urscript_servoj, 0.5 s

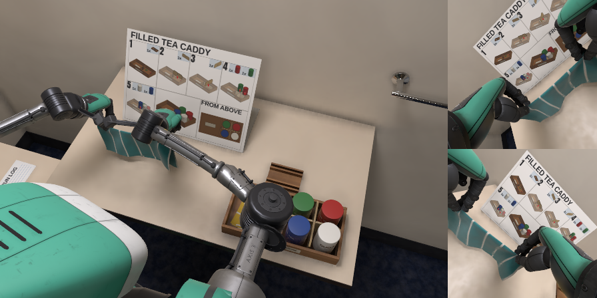R joints 85 12 -81 88 43 -80 68, 552 85 145, 2 0 -100, 99 14 2, 0, tips 15 38 125, 24 49 125, 7 49 126, -10 43 56, -22 42 51. L joints 75 67 -70 109 60 -61 38, 551 258 142, 1 0 -100, -99 14 -1, 0, tips 15 -38 125, 24 -49 125, 6 -49 126, -10 -43 56, -22 -41 51. Torso joints 248. Base. Camera -45 -283 1072, 54 17 -82, 30 -95 0
servoj([1.4866, 0.2072, -1.4189, 1.5331, 0.7504, -1.4035, 1.1825]) # right
rq_move(255) # right
set_thumb([0.015, 0.038, 0.125]) # right
set_index([0.024, 0.049, 0.125]) # right
set_middle([0.007, 0.049, 0.126]) # right
set_ring([-0.010, 0.043, 0.056]) # right
set_little([-0.022, 0.042, 0.051]) # right
servoj([1.3172, 1.1666, -1.2244, 1.9039, 1.0476, -1.0734, 0.6623]) # left
rq_move(255) # left
set_thumb([0.015, -0.038, 0.125]) # left
set_index([0.024, -0.049, 0.125]) # left
set_middle([0.006, -0.049, 0.126]) # left
set_ring([-0.010, -0.043, 0.056]) # left
set_little([-0.022, -0.041, 0.051]) # left
set_torso([0.248])
set_base([0.000, 0.000, 0.0000])

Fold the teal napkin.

servoj([1.4776, 0.4063, -1.4160, 1.6274, 0.7649, -1.3245, 1.1104]) # right
set_thumb([0.016, 0.052, 0.120]) # right
set_index([0.022, 0.043, 0.123]) # right
set_middle([0.006, 0.043, 0.123]) # right
set_ring([-0.011, 0.043, 0.056]) # right
set_little([-0.021, 0.042, 0.051]) # right
servoj([1.3542, 0.9522, -1.2649, 1.8461, 0.9144, -1.1454, 0.8012]) # left
set_thumb([0.016, -0.052, 0.120]) # left
set_index([0.022, -0.042, 0.122]) # left
set_middle([0.006, -0.041, 0.122]) # left
set_ring([-0.010, -0.042, 0.056]) # left
set_little([-0.021, -0.041, 0.052]) # left
set_base([0.000, 0.000, -0.0001])
